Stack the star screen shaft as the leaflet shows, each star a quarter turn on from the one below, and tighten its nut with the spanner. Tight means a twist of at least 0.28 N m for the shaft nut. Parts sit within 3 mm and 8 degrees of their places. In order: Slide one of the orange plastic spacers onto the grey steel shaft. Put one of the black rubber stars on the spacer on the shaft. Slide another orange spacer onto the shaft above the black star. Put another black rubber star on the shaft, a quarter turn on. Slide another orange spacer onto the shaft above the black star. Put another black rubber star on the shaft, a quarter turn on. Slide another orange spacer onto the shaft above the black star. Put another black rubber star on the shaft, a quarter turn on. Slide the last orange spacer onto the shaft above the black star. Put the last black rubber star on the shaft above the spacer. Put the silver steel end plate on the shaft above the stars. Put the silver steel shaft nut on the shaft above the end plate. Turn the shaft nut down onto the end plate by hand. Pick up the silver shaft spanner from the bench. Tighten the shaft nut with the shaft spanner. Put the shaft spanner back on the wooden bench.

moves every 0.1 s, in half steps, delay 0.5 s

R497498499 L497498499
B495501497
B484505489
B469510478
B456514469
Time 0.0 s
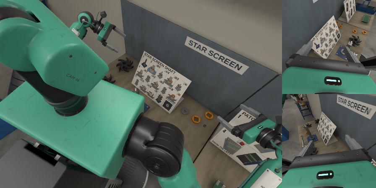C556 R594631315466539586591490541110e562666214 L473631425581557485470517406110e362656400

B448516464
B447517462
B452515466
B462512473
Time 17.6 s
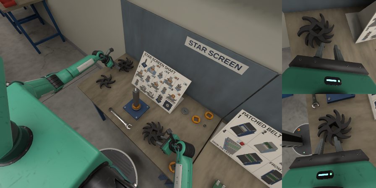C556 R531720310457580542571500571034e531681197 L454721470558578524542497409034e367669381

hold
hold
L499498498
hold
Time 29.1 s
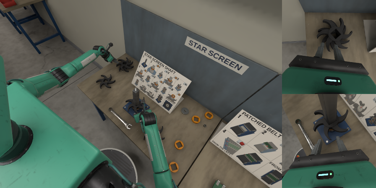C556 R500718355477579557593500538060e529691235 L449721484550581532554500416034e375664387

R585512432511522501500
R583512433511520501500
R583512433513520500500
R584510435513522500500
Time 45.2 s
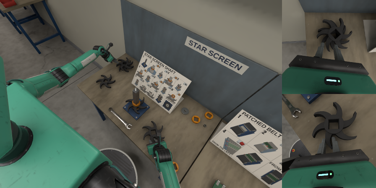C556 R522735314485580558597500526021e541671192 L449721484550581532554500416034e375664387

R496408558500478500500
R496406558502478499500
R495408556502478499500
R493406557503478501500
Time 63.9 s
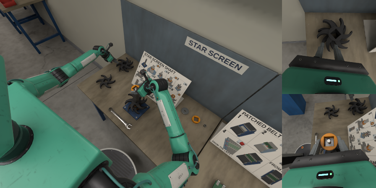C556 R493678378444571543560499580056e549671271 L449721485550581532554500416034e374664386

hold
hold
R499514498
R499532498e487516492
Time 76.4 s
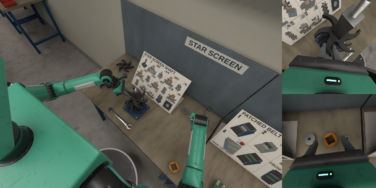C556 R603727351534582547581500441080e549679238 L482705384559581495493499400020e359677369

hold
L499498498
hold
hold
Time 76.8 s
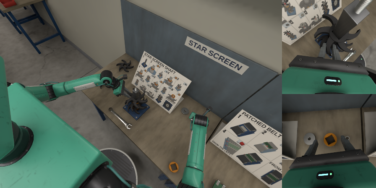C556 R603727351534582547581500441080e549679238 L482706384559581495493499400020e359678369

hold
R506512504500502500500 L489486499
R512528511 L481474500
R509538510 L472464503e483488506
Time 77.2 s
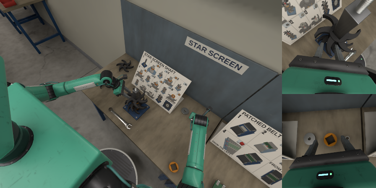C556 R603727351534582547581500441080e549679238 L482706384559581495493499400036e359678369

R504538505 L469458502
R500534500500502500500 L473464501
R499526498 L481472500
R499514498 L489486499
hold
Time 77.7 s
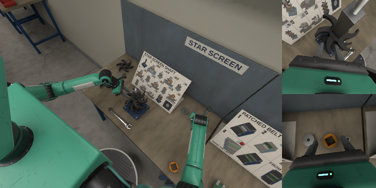C556 R605730352534582547580500441080e548679241 L480704384559581495493499400036e357677370

hold
R497496499500500500460
hold
hold
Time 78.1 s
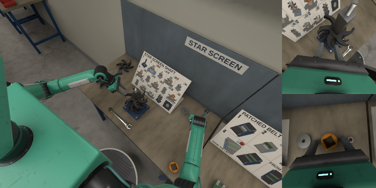C556 R605738353534582546580500440080e547680243 L475697384559581495493499400036e353674371

L499498498
hold
hold
R497478499500498500500 L487488513500492500500
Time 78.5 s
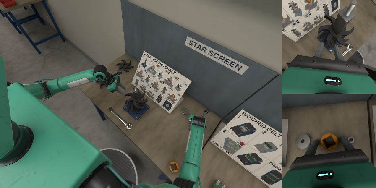C556 R605738353534582546580500440076e547680244 L475696384559581495493499400036e353674371

R494458500500496500500 L472478530500484500540
R473438507500490500500 L455464548500476500540
R447428513500484500500 L444454560501468502537
R424428519500478500500 L437448571501464502500
R412436520500476500500e499500492 L436448574501462502500
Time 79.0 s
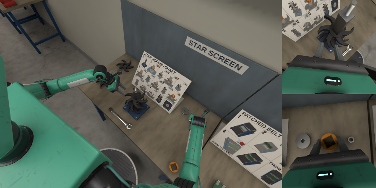C556 R605738353534582546580500440056e547680244 L475696384559581495493499400036e353674371

R406442522500474500500e497502499 L436448574501462502500
R405442525500472500500 L434446574500462500500
R407440524500472500500 L432444575500462500500
R407438524501474502500 L433444572501462502500
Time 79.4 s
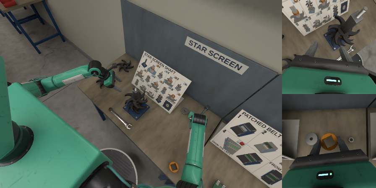C556 R600727354531582548584500446056e549679240 L466690394559581505510499401080e346669372

R406440522501474502500 L433446572501462502500e482474508
R406440522501472502500 L433448572501462502500
R406438522500472500500 L436450567501464502500
R406438522500472500500 L442452561501466502500
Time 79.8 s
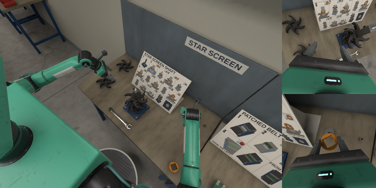C556 R581714359522582553593499462056e549678239 L452679410554581521537499407080e337662373

R410440521500474500500 L456464546501474502500
R408440522501474502500 L471476528501484502500
R408438522501474502500 L485486513503492501500
R406438520500472500500e492496559
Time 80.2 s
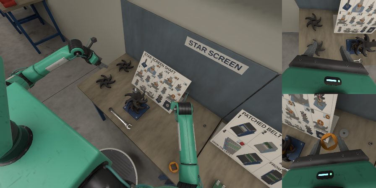C556 R561701364511582557598500481056e550677242 L438668426546582535562499421080e331656375

R407440518500472500500 L499498498500500500500
R407442518501474502500 L501498496
R406442520501474502500
R404446521500472500500
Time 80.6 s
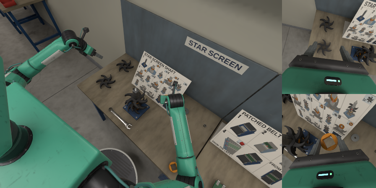C556 R541688369500582558600500500056e551676250 L428660436538582543576500434080e329651377

R406454520500474500500
R409462519500476500500
R427478514500480500500e474496549
R450492508501486502500
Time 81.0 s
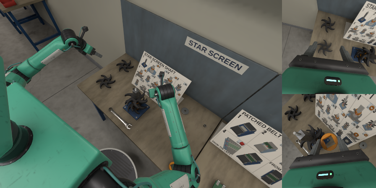C556 R521676373489582557598500520056e549674262 L427659437537582543576500435080e329651377

R475504502501492502500
R493508498
R499508496
hold
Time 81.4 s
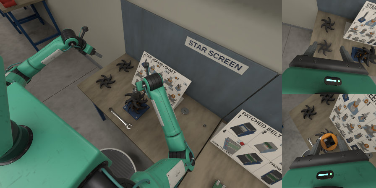C556 R501666378478582553592500538056e545671277 L427659437537582543576500435080e329651377

hold
hold
hold
hold
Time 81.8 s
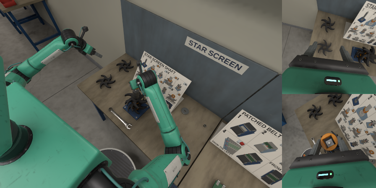C556 R494667379474582552589500545056e542672280 L428659437537582543576500435080e329651377

R503498495
L503496495
R503498495
hold
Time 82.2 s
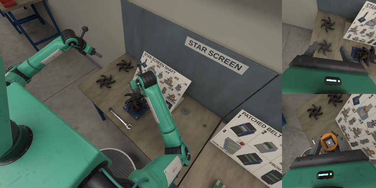C556 R493667379474582552589500545056e542672280 L427659437537582543576500435080e329651377

hold
hold
hold
hold
R497512497
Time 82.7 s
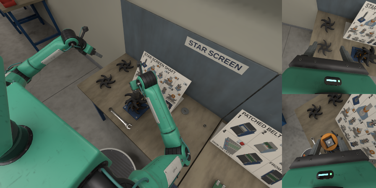C556 R494667379474582552589500545056e542672279 L428659437537582543576500435080e329651377

R494528496499502498500
R496540495
R499542496
R501534496
R501524496
R501514497
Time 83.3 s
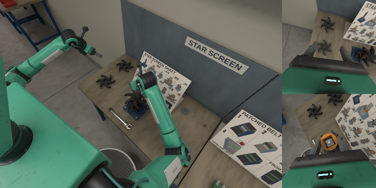C556 R493669379474582551589500545056e542672279 L428659437537582543576500435080e329651377

R501512497
R499510498 L499498498
R499508496
hold
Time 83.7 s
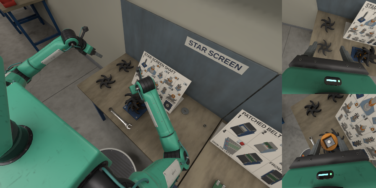C556 R493677379475582551590499544056e541675275 L428659437537582543576500435080e329651377

hold
hold
R501512497
R501530497
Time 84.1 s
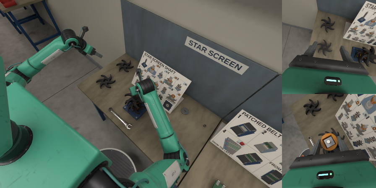C556 R493680379475582551590499544056e541676274 L428659437537582543576500435080e329651377

R501548497e487518481
R501558497e484520478
R499558496
R501550496
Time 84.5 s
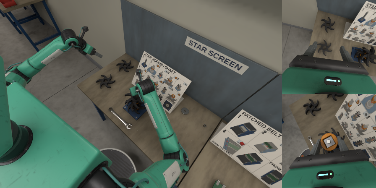C556 R493681379475582552590499544056e541676274 L428659437537582543576500435080e329651377

R501536496
R501524497
hold
hold
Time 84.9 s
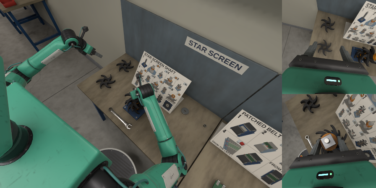C556 R493692379475582551590500544056e539679270 L428659437537582543576500435080e329651377

hold
R499500498500500500516
hold
hold
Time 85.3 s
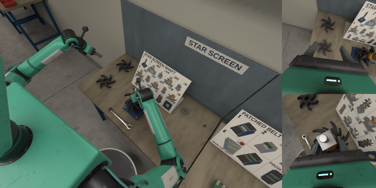C556 R493699379475582551590499544056e537682267 L428659437537582543576500435080e329651377

hold
hold
R501496496
hold
R501498497
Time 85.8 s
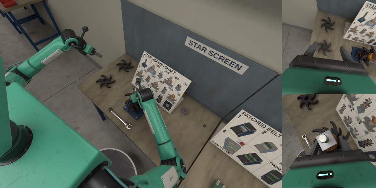C556 R493699379475582551590500544072e537682267 L428659437537582543576500435080e329651377

hold
hold
hold
R506482485 L506512504500498500500
R511464475500500500508 L513530515502496499460
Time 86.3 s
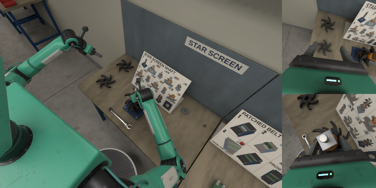C556 R493699379475582551590499544072e537682267 L428659437537582543576500435080e329651377

R517446463 L522552529502494499460
R522440451500502500500 L529568537500492500465
R534462432500508500500 L531576543500490500500
R542492417498514501500e520506420 L531580544502490499500
R547518407498518501500 L531582544502490499500
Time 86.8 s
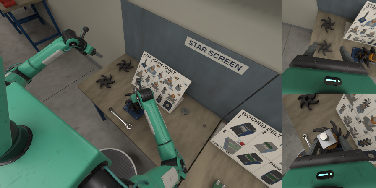C556 R494697377475582552590499544074e538681266 L428661438537582544577500436079e330651377

R547532407498522501500 L533580544502490499500
R547538407498522501500 L534582546502488499500
R547540407498522501500 L533584548502488499500e564538496
R550538408498522501500 L532582546502490499500e566534497
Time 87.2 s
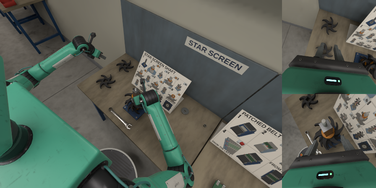C556 R500688366478582552592499540080e544679260 L434677447534582546581500441034e337658377

R550538408498522501500 L531582544502490499500
R548538409498522501500 L532582546502490499500
R547538407497522499500 L532582546502490499500
R547538407497522499500 L531578543502490499500
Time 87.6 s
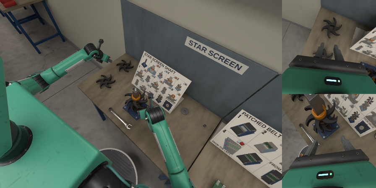C556 R510695347486583554597500526080e547680237 L441694457531582549585500447034e348666377

R547538407498522501500 L527568537502490499500
R547538407498522501500 L520548529502492499500
R547538407497522499500 L513532519
R545538407497522499500 L505514509
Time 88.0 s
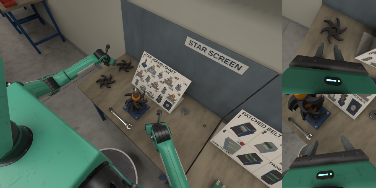C556 R521703328494583555600501509080e548675212 L448712468528581551588500453034e361672377

R547538407498524501500
R547538407498524501500
R547538407497522499500
R543536412497520499500e472456448 L497498499
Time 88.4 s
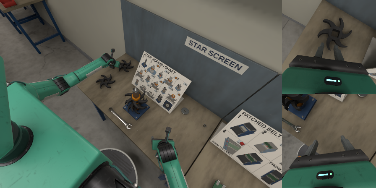C556 R532711308503584554600501493080e548663189 L453725476525581553591500458034e375673378

R540532422497518499500e447484448
R529524440497516499500e436510458
R519514460497510499500e444518472
R510506480
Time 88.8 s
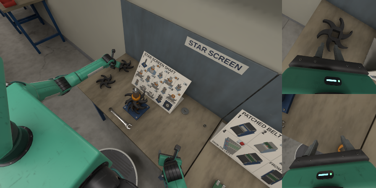C556 R543720289512585552597501477080e547648173 L454726476525581554591500458034e377673378

R504502492500502500500
hold
R498498501
hold
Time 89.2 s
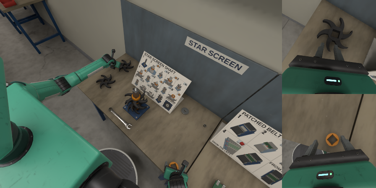C556 R551726274518586549594500465080e538642162 L454726476525581554591500458034e377673378

hold
R496498501 L496498501
R494498502 L494498502
hold
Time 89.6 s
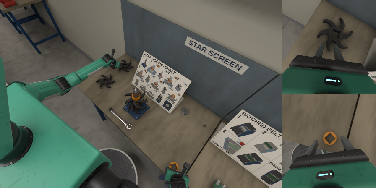C556 R552727272518586548593500464080e534643160 L454727476525581554591500458034e377673378

hold
hold
L503512510
L508528516
L509538514e530490509
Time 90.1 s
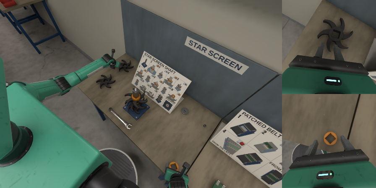C556 R551727273518586548593500464080e534644160 L453726477525581554591500458034e377673378

L504540507e521488512
L499534504e515492508
L496528499
L499514498
L499504498
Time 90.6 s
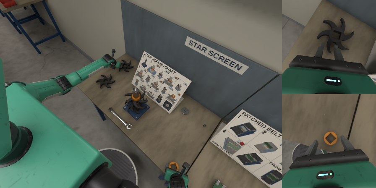C556 R551726273518586548593500464080e533644160 L454729479525581554591500458034e380673379

hold
L497498499500500500466
hold
hold
